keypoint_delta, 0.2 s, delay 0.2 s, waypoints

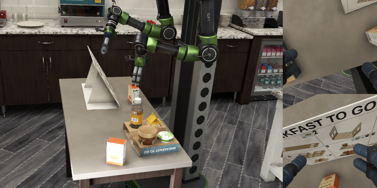R -188 518 1869, -23 96 -14, -5 14 99, 68, tips 0 -43 146, 12 42 146, -12 42 146. L 19 617 1674, -7 99 -8, 19 9 98, 94, tips 0 56 145, 12 -55 147, -12 -55 147. Base. Camera 811, 2 38 92, 100 -6 0

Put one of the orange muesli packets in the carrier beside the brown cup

R473493563487495495495500504t500500500i500500500m500501500 L475517617465491522577511518t500500500i500500500m500500500 B500500500
